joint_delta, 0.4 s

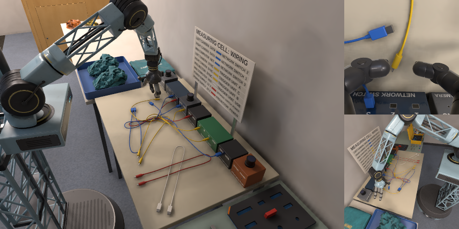R joints -18 59 32 93 -44 41 -28, 613 457 47, 0 0 -100, -17 99 0, 31, tips 0 -28 157, 30 122 159, 0 26 160, -30 124 157. Torso joints 605. Base. Camera 413 -843 909, 19 76 -62, 97 -23 1

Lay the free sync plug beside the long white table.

R478510467500516472589487t500507500i500503497m500493500r500500501 B500500500
